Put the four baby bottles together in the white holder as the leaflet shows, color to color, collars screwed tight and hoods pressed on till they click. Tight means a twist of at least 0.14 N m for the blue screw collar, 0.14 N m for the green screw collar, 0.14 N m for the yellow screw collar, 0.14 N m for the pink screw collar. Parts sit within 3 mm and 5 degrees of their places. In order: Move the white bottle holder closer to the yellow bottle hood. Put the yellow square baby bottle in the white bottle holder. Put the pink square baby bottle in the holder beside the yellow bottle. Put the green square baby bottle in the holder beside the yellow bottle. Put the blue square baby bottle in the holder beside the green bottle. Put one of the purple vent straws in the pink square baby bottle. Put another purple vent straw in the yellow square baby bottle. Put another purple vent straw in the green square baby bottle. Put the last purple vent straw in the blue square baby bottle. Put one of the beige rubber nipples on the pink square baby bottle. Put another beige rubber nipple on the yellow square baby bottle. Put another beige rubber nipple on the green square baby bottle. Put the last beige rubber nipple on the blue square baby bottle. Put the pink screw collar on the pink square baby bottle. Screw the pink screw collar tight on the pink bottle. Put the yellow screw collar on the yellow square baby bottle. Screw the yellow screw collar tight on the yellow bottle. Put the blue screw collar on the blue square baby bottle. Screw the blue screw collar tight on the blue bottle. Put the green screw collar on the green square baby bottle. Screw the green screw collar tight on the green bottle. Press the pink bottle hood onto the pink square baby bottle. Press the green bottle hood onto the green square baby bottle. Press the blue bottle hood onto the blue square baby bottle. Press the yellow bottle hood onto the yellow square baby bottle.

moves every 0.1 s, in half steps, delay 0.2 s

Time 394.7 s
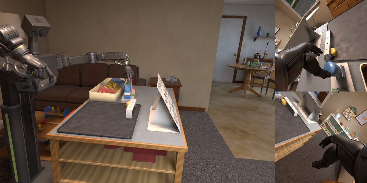C516 R409548436500600499598500518056t513505605i520574605m505574605r491534555l482533550e316513449 L486583624500600500455500589063t513499605i520423605m505423606r492466556l482467550e407548667

L489504461512516459500
L487514457511518456500
L487524455511518456500
L487534452511518456500
L488542450511518456500
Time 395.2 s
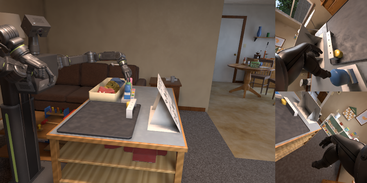C516 R409548436500600499598500518056t513505605i520574605m505574605r491534555l482533550e316513449 L486582616526596507465503594063t513499605i520423605m505423606r492466556l482467550e404547670

L487548447511518456500
L486554446511518456500e498516503
L485560448513520454500e498514503
L487564452513520454500e503522500
L487568455511518460500
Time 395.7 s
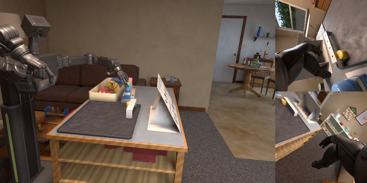C516 R409548436500600499598500518056t513505605i520574605m505574605r491534555l482533550e316513449 L485592604558580510479502598063t513499605i520423605m505423606r492466556l482467550e401551673

L489574459508514466500
L491578465506510476500
L492582474
L495574484
L496558492
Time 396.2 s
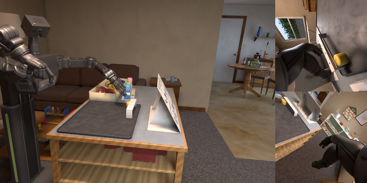C516 R409548436500600499598500518056t513505605i520574605m505574605r491534555l482533550e316513449 L484606596575565509489500599063t513499605i520423605m505423606r492466556l482467550e403561671

L498538499
L497522500
hold
hold
hold
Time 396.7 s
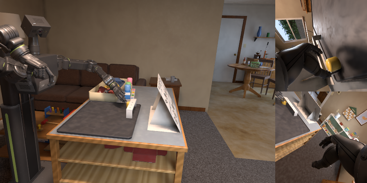C516 R409548436500600499598500518056t513505605i520574605m505574605r491534555l482533550e316513449 L483614595576565508489500599063t513499605i520423605m505423606r492466556l482467550e403566670

hold
Lt500501500i499498500m500505499
Lt500504500i497494500m499519492
Lt500508499i495491499m499536475
Lt500510499i494491499m500532463
hold
Lm501505485
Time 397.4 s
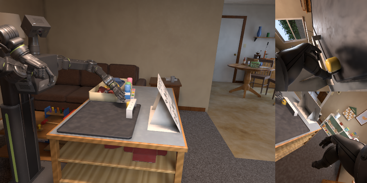C516 R409548436500600499598500518056t513505605i520574605m505574605r491534555l482533550e316513449 L483614595576565508489500599058t513505604i516415605m504453588r492466556l482467550e403566670

Lm501502494
Lm500501496
Lm500500497
hold
hold
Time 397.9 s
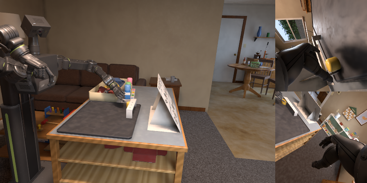C516 R409548436500600499598500518056t513505605i520574605m505574605r491534555l482533550e316513449 L483614595576565508489500599060t513510603i513411604m505464563r492466556l482467550e403566670

L509510502t500491501i500510501
L517518501500502500500
L523524503t500493501i500508501
L525524504t500495500i500505500
L525522504t500495500
L522520504
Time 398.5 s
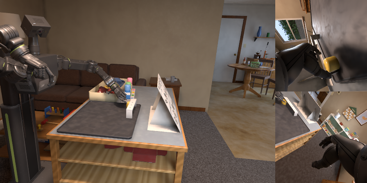C516 R409548436500600499598500518056t513505605i520574605m505574605r491534555l482533550e316513449 L486617595576565508490500599046t513502605i513422605m505463563r492466556l482467550e405566669

L519518505t500495500i500505500m500500499r500500499l500500499
L513514503t500498500m500500499r500500499l500499500
L509510502t500493500i500506500m500500501r500499500
L504506501t500490500i500506500m500500501r500500501l500500501
L502504501t500491500i500506500
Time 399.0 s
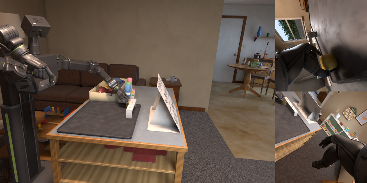C516 R409548436500600499598500518056t513505605i520574605m505574605r491534555l482533550e316513449 L491621596576565508490500600035t513494605i513430605m505463562r492466555l482467550e407567665

Lt500502500i500505500
Lt500499500m500500499r500500499l500500499
Lt500494500i500507500m500500497r500500497l501500498
Lt501491500
Lt501490499i500507499m500500497r500500497l501500498
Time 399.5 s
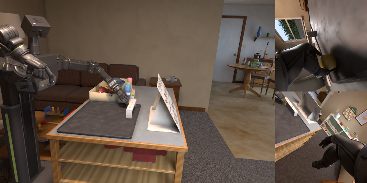C516 R409548436500600499598500518056t513505605i520574605m505574605r491534555l482533550e316513449 L491621596576565508490500600030t512491605i513434605m505463562r492466555l482467549e408567665

L493500502m500500497l500500498
L484496505i501508499r500500498l500500498
L470494507m500500497r500500498l500500498
L454496507
L444500507t500492499m500500498r500499498l500499498
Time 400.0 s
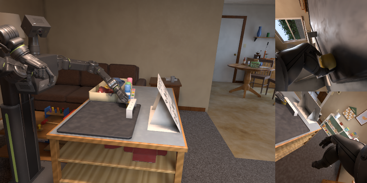C516 R409548436500600499598500518056t513505605i520574605m505574605r491534555l482533550e316513449 L490621596576565508490500600028t513489605i513434605m505463557r492466552l482467547e407567666

L444502507
L454504507
L465508506
L478506503m500499499r500499499l500499499
L486508502
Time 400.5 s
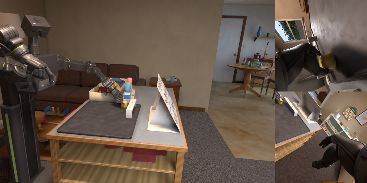C516 R409548436500600499598500518056t513505605i520574605m505574605r491534555l482533550e316513449 L480620597576564508490500599028t513489604i513434605m505463555r492466549l482466544e401569671

L492504501
hold
hold
hold
Lt500494500i500506500
Lt500498500i500502500
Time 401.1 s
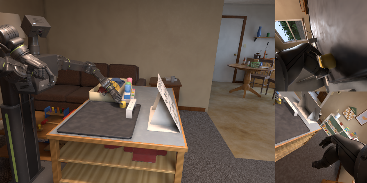C516 R409548436500600499598500518056t513505605i520574605m505574605r491534555l482533550e316513449 L478621597576565508490500600030t512490605i513433605m505462554r492465548l482465544e399570673

Lt500501500i500499500
Lt500501500i500499500
Lt500502500i500498500
Lt500502500i500498500
Lt500505500i500494500m500500501r500500501l500500501
Lt500505500i500494500m500501504r500501504l500502502
Lm500501506l500501502
Lm500501506l501502503
Lr500500502
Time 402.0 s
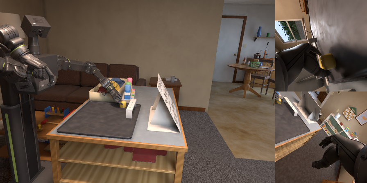C516 R409548436500600499598500518056t513505605i520574605m505574605r491534555l482533550e316513449 L478621598576565508490500600038t512496605i512426605m505463557r492465551l482466545e399570673

L497502500m500500502l501501502
L497500500r500500502
L500494500498496509500l500500501
L502486501494492518500l500500501
L503482500491488528500r500500501l500500501
L504480501490486535500
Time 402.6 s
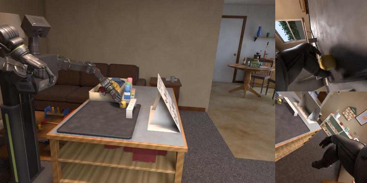C516 R409548436500600499598500518056t513505605i520574605m505574605r491534555l482533550e316513449 L478621597575565508490500599040t512497605i512425605m505464562r492466554l483468548e399570673

L504480501489484540500l500500501
L504478501488484541500
L504478501488484541500l500499501
L506478499488484541500
L506478499488482541500e524470478
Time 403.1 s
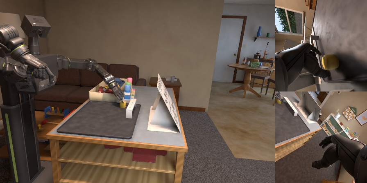C516 R409548436500600499598500518056t513505605i520574605m505574605r491534555l482533550e316513449 L478617598556582509479503598040t512497605i513425605m505464562r492466555l482468550e403562671

L506480499488482541500e520480480
L504480501488482541500e523486477
L506480502487484543500e519492479
L506480502487484543500e520490477
L506482502487484540500
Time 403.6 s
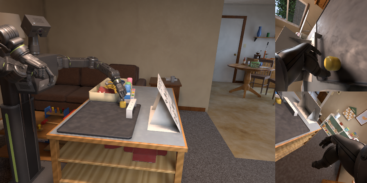C516 R409548436500600499598500518056t513505605i520574605m505574605r491534555l482533550e316513449 L479613598528596507466503594040t512497605i513425605m505464562r492466555l482467550e408558667

L504488501491488531500
L502494501494492521500
L500498503496494512500
L499502502
L499502502500498503500
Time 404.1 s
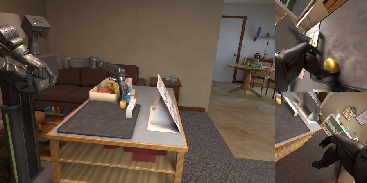C516 R409548436500600499598500518056t513505605i520574605m505574605r491534555l482533550e316513449 L480610597502600501457500590040t512497605i513425605m505464562r492466555l482467550e411557663

hold
hold
hold
hold
Lt500501500i501498500m500500504
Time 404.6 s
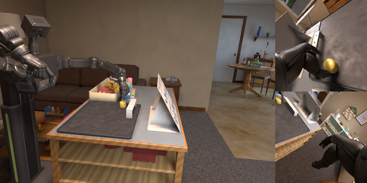C516 R409548436500600499598500518056t513505605i520574605m505574605r491534555l482533550e316513449 L480610597499600501455499589040t512497605i513425605m505464562r492466555l482467550e412557662

Lt500505500i503493500m499497519
Lt500510500i505490500m499477537
Lt500512499i505490500m500456537
Li504493498m501453521
Lm501469505
Lm501486499
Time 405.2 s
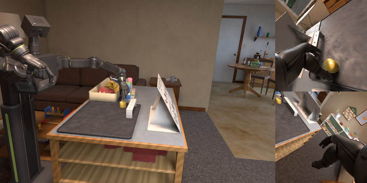C516 R409548436500600499598500518056t513505605i520574605m505574605r491534555l482533550e316513449 L480610597499600501455499589072t512508604i518413605m504433604r492466555l482467550e412557662

Li501497499
Lm500498500
hold
hold
L500514503t500491501i500505500m500507500
L502528501i500510500m500512500
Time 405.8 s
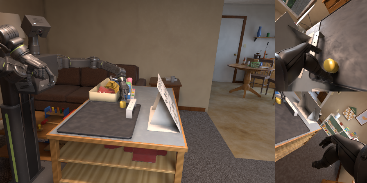C516 R409548436500600499598500518056t513505605i520574605m505574605r491534555l482533550e316513449 L480610597499600501455499589080t512510603i520413605m505410605r492466555l482467550e412557662

L502540501t500493501
L502546501t500495500i500502499
L499546502498500499500t500498500m500501500
L497546500t500493500i500502500m500503500l500500499
L497536500t500499500i500502500m500501500l500501500
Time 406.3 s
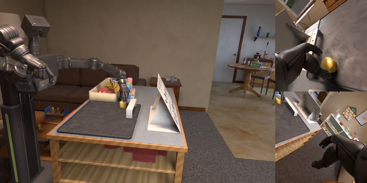C516 R409548436500600499598500518056t513505605i520574605m505574605r491534555l482533550e316513449 L480615598499600501455499589066t512501605i520422605m505422605r492466555l482467550e412559661

L497528500t500495500i500502500m500503500l500500499
L499516502t501487500i500505501m500507500r500500498l500500498
L499510502t500496500i500504500m500505500r500501500l500500501
Lt500494500i500509500m500508500l500500501
Li500509499m500511500
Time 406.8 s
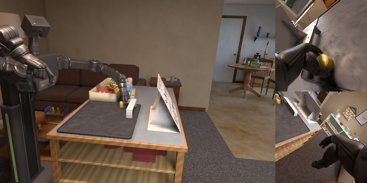C516 R409548436500600499598500518056t513505605i520574605m505574605r491534555l482533550e316513449 L480622597500600500455500589055t513493605i520424606m505426605r492466555l482467549e412563661

Li500510500m500505500
Lt500494499i500500499m500501499
Lt501483497i500502499m500503498r500499498l500500498
Lt502474495i499507499m500509498r500500497l501500498
L497492500t502477495i499510499m500511497
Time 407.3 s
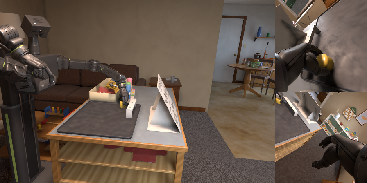C516 R409548436500600499598500518056t513505605i520574605m505574605r491534555l482533550e316513449 L480623598500600500455500589044t513490605i520433606m505433605r492467555l482467550e412563660

L497474500t501477495i499514499m500515497r500500498l501499498
L498446503r500500498e501468506
L500416507r500500498l500500498
L499392517t502476494i498512498r500500498l500500498
L501376528
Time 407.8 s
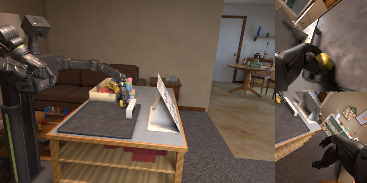C516 R409548436500600499598500518056t513505605i520574605m505574605r491534555l482533550e316513449 L480617598500600500455500589041t513487605i520433606m505433605r492466551l483466547e412559662

L501372541r499500498l500500498
L504372554e485450516
L505382569500492500500e483452519
L506392580500478503500r500499499l500499499e474452523
L508404595500464503500
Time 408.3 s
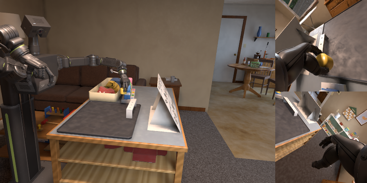C516 R409548436500600499598500518056t513505605i520574605m505574605r491534555l482533550e316513449 L481595604500600500455500589041t513487604i520433605m505433605r492467549l482467544e409552665

L509414606500456500500
L509424616500454500500
L510434624500454500500
L513444631500456500500t501475494r500499499l500499499
L515454635500456500500e477482517
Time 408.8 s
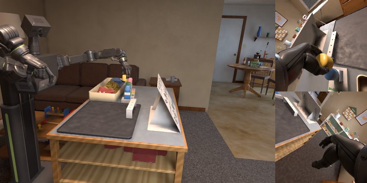C516 R409548436500600499598500518056t513505605i520574605m505574605r491534555l482533550e316513449 L483574623499600500436500577041t513487604i520433605m505433605r492466548l482466543e402544671

L513468637503456500500e475484516
L512482635503454500500e479488514
L512500628503454500500e484496511
L511520617500456500500e487502510
L510546601501464498500
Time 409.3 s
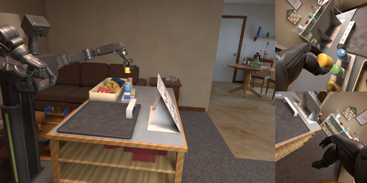C516 R409548436500600499598500518056t513505605i520574605m505574605r491534555l482533550e316513449 L486565651499600499415500552041t513487605i520433605m505433605r492465547l482465542e397542676

L509574583
L505590562503490500500
L502590540
L500578520
L498558509t500479496i499509499m500511497r500499500
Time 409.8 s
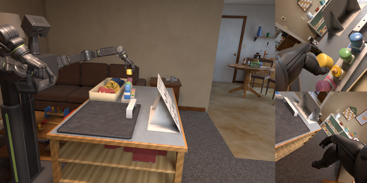C516 R409548436500600499598500518056t513505605i520574605m505574605r491534555l482533550e316513449 L488575671499600499405500532041t513487605i520433605m505433605r492465547l482465542e394545678

L498538503t500483497i499507499m500510498
L497520500
hold
hold
Lt501480496i499509499m500511497
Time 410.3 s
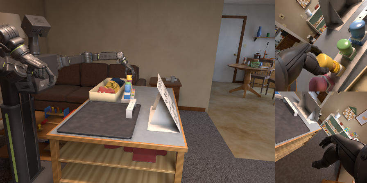C516 R409548436500600499598500518056t513505605i520574605m505574605r491534555l482533550e316513449 L488586674499600500405499532042t513488605i520433605m505433605r492464547l482465542e393549679

Lt501477495i499510499m500512497
Lt501475494i499511498m500513496
hold
Li499511499
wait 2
L497500498t500483497i499507499m500510498
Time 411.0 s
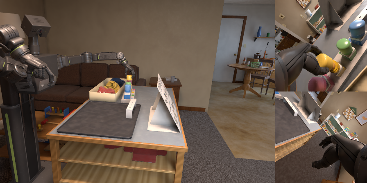C516 R409548436500600499598500518056t513505605i520574605m505574605r491534555l482533550e316513449 L488586674499600500405499532041t513487604i520433605m505433605r492464547l482465542e393549679

hold
hold
hold
L498516506488500503500
L500534513478500506500t501480496i499509499m500511497
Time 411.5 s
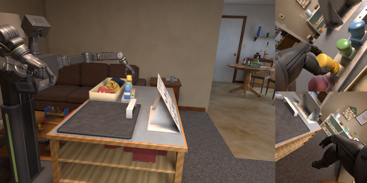C516 R409548436500600499598500518056t513505605i520574605m505574605r491534555l482533550e316513449 L488586673499600500405499532042t513488605i520433605m505433605r492464547l482465542e393549679

L501544516468500508500t501477495i499510499m500512497
L501546516467500510500t502475494i499511499m500513497
L500536510477500507500
L499526504
L497514498
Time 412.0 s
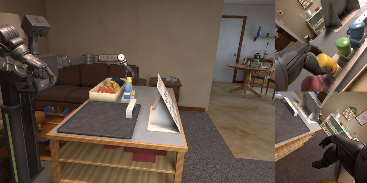C516 R409548436500600499598500518056t513505605i520574605m505574605r491534555l482533550e316513449 L488592675495599485405500532041t513487604i520433605m505433605r492464547l482465542e396552677

L495508494506498499500t501483497i499507499m500510498
L493506490520498493500
L493508487531500489500
L494510488531500489500i499508499
L495510491523502490500t501480496i499509499m500511497
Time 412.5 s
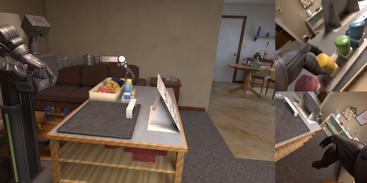C516 R409548436500600499598500518056t513505605i520574605m505574605r491534555l482533550e316513449 L488596675494598484405499532042t513487604i520433606m505433605r492464547l482465542e397553677

Lt502478495i499510499m500513497
Lt502475494i498511498m500514496
L498504499503500500500
hold
hold
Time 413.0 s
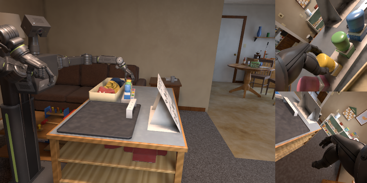C516 R409548436500600499598500518056t513505605i520574605m505574605r491534555l482533550e316513449 L488597673500600499405500532041t513487604i520433605m506433605r492464547l482465542e392553680

hold
L497504500
L499506502
L499508502
L497508500
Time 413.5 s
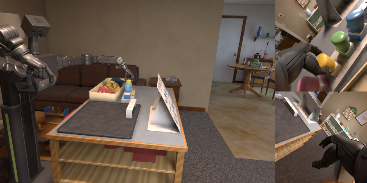C516 R409548436500600499598500518056t513505605i520574605m505574605r491534555l482533550e316513449 L488597673500600500405500532041t513487604i520433605m506433605r492464547l482465542e392553680

hold
hold
hold
L499502502
hold
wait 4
